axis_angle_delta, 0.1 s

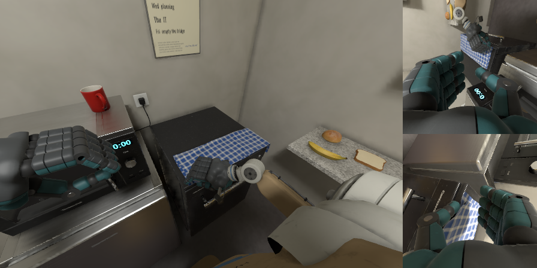R 416 -219 39, 62 53 -57, 44 36 82, 46, tips 0 -38 181, 43 33 183, 14 33 183, -14 33 183, -43 33 183. L 391 48 340, 8 -85 -52, -10 51 -86, 26, tips 0 27 180, 43 -24 183, 14 -24 183, -14 -24 183, -43 -24 183. Head -31 39. Camera 92 -45 604, 66 -41 -63, -52 -85 0

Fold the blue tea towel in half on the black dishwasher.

right position: 0.2 0.0 0.1; rotation: -0.11 -0.98 0.15 0.6; gripper: 2.8; thumb: 0.0 0.5 0.0; index: 0.0 -0.4 0.0; middle: 0.0 -0.4 0.0; ring: 0.0 -0.4 0.0; little: 0.0 -0.4 0.0
left position: 0.0 0.0 0.0; gripper: 2.6; thumb: 0.0 0.0 0.0; middle: 0.0 -0.1 0.0; ring: 0.0 0.0 0.0
head: 0.1 0.0
